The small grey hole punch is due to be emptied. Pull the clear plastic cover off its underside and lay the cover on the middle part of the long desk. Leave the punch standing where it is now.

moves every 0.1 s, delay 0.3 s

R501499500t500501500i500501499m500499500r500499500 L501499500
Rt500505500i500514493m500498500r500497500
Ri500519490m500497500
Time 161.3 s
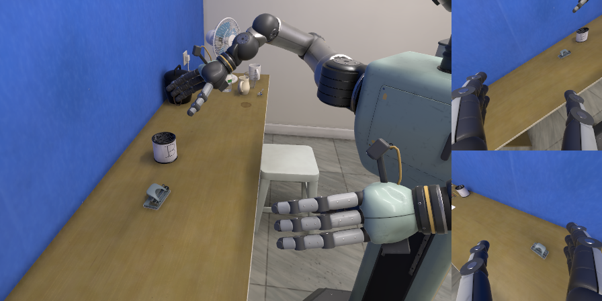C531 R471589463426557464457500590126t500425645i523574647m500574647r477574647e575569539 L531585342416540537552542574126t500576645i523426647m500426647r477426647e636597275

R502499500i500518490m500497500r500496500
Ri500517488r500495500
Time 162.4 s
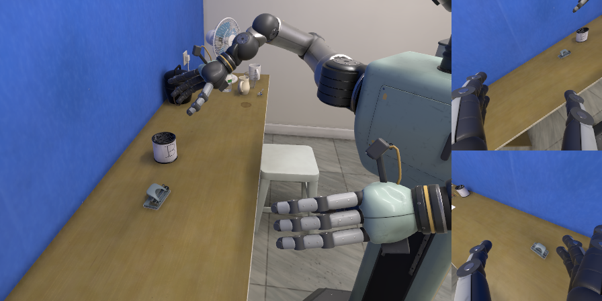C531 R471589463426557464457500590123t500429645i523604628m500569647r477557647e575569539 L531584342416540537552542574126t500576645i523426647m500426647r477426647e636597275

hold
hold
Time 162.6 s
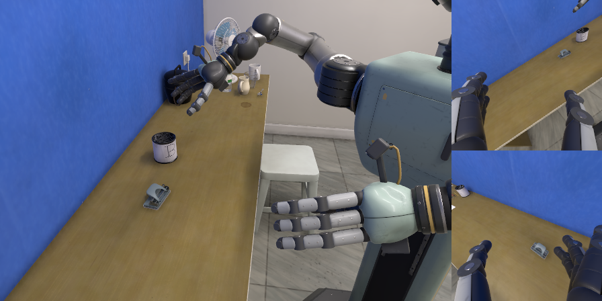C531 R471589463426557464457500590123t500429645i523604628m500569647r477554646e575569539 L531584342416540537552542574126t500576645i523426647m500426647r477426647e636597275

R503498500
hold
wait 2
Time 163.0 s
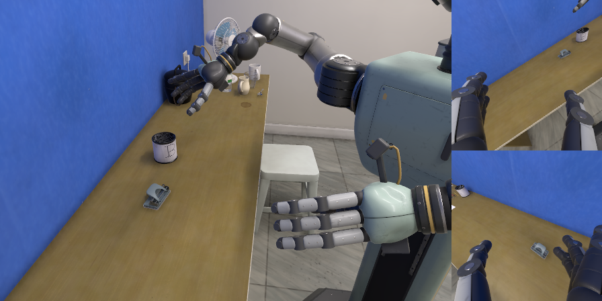C531 R472589463426557464457500590122t500429645i523604628m500569647r477554646e576569539 L531584342416540537552542574126t500576645i523426647m500426647r477426647e636597275

Lt500496499i500492496m500502499r500492496
Li500481490r500481490
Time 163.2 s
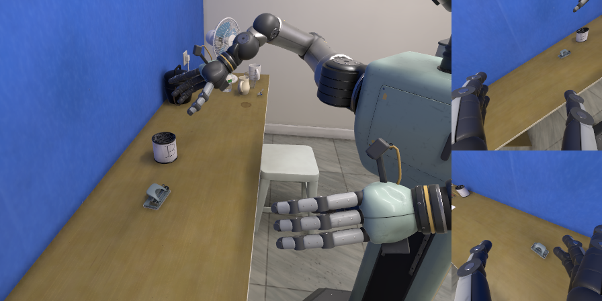C531 R472589463426557464457500590122t500429645i523604628m500569647r477554646e576569539 L531584342416540537552542574126t500576645i523426647m500426647r477426647e636597275

Lt500496500i500481490m500503500r500481490
Lt500495500i500482488m500505500r500482488
Li500485489r500485489
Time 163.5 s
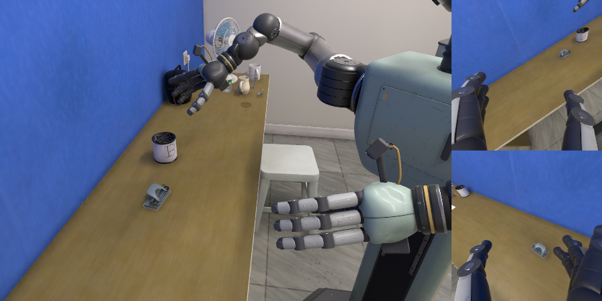C531 R472589463426557464457500590122t500429645i523604628m500569647r477554646e576569539 L531584342416540537552542574126t500572645i523419643m500428646r477419643e636597275

hold
hold
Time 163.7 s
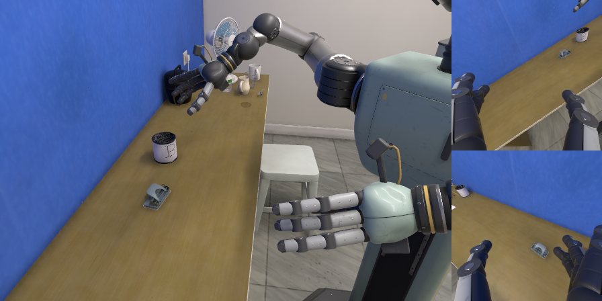C531 R472589463426557464457500590122t500429645i523604628m500569647r477554646e576569539 L531584342416540537552542574124t500571645i523407637m500430646r477407637e636597275

hold
hold
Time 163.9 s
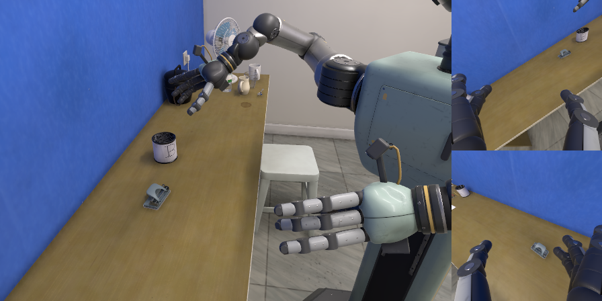C531 R472589463426557464457500590122t500429645i523604628m500569647r477554646e576569539 L531584342416540537552542574117t500568645i523398629m500433646r477398629e636597275

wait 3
L502499500
L503499500
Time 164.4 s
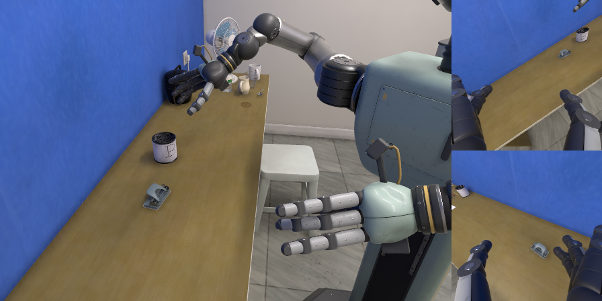C531 R472589463426557464457500590122t500429645i523604628m500569647r477554646e576569539 L531584342416540537552542574116t500567645i523397629m500433646r477397629e636597275

hold
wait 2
R501499500491507496500
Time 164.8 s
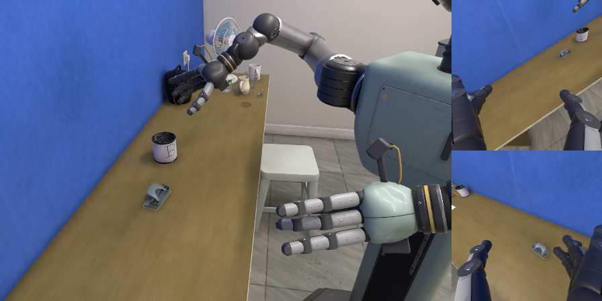C531 R472589463426557464457500590122t500429645i523604628m500569647r477554646e576569539 L531584342416540537552542574116t500567645i523397629m500433646r477397629e636597275

R501499500481515491500
R502499500471522487500 L502499500
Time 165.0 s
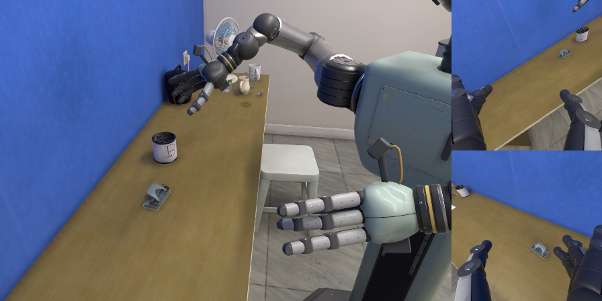C531 R472589463426557464458502591122t500429645i523604628m500569647r477554646e576569539 L531584342416540537552542574116t500567645i523397629m500433646r477397629e636597275

R502499500464527484500e499505500
R502499500461529483500
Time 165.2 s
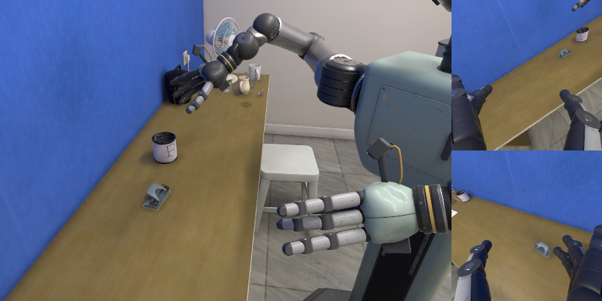C531 R472589463426557465467515593122t500429645i523604628m500569647r477554646e575569539 L531584342416540537552542574116t500567645i523397629m500433646r477397629e636597275

R501499500461530482500
R501499500461530482500
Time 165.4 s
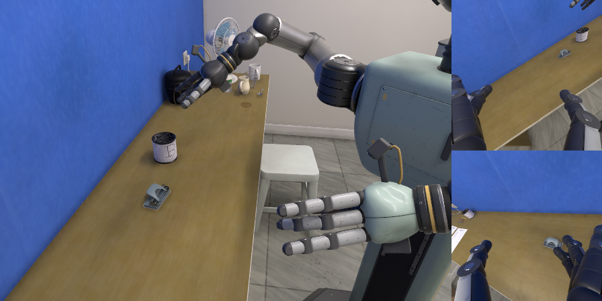C531 R472589463426557464496550587122t500429645i523604628m500569647r477554646e576570539 L531584342416540537552542574116t500567645i523397629m500433646r477397629e636597275

R501498499460530482500e497503500
R501498500460530482500
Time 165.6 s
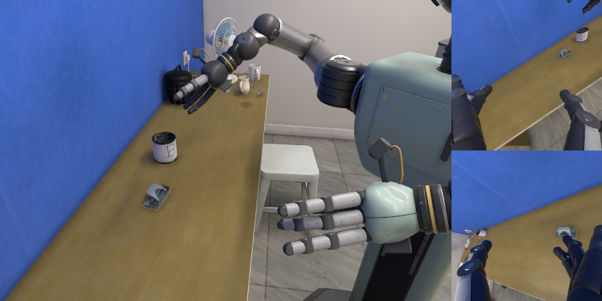C531 R472589463426557465523571567122t500429645i523604628m500569647r477554646e575570539 L531584342416540537552542574116t500567645i523397629m500433646r477397629e636597275

R501499500461530482500
R502500500461530482500e497502501
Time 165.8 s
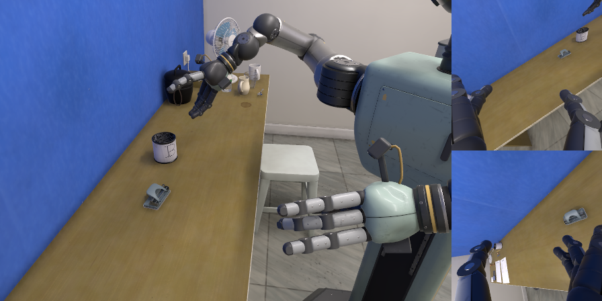C531 R472589463426556464545582535122t500429645i523604628m500569647r477554646e575571539 L531584342416540537552542574116t500567645i523397629m500433646r477397629e636597275

R502499500462529482500
R501499500465526484500
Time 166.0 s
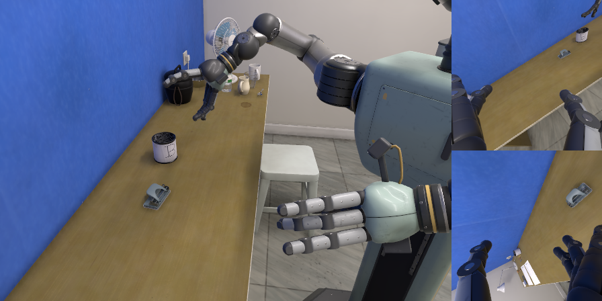C531 R472589463426557465558581508122t500429645i523604628m500569647r477554646e575571539 L531584342416540537552542574116t500567645i523397629m500433646r477397629e637597275

R501501500470523487500e498503500
R500510500482516491500
